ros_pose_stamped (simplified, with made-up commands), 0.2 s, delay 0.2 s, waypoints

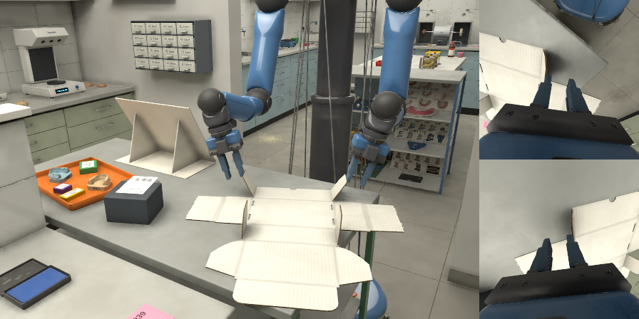R 508 -233 66, 0 29 -96, -13 95 28, 30. L 462 113 61, 6 -28 -96, -13 95 -28, 31. Base. Camera 1576 103 526, -90 -27 -35, -28 96 -2
right_pose: {position: {x: 0.5082, y: -0.2327, z: 0.0655}, orientation: {x: -0.063, y: 0.988, z: 0.144, w: 0.009}}
right_gripper: {position: 0.0304}
left_pose: {position: {x: 0.4624, y: 0.1134, z: 0.0611}, orientation: {x: -0.067, y: 0.987, z: -0.143, w: 0.023}}
left_gripper: {position: 0.0309}
base: {forward: 0.0000, left: 0.0000, turn_left: 0.000}

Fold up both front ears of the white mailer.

right_pose: {position: {x: 0.5002, y: -0.2115, z: 0.0743}, orientation: {x: -0.063, y: 0.992, z: 0.105, w: 0.008}}
right_gripper: {position: 0.0305}
left_pose: {position: {x: 0.4612, y: 0.0887, z: 0.0710}, orientation: {x: -0.068, y: 0.992, z: -0.104, w: 0.020}}
left_gripper: {position: 0.0310}
base: {forward: 0.0000, left: 0.0001, turn_left: 0.001}
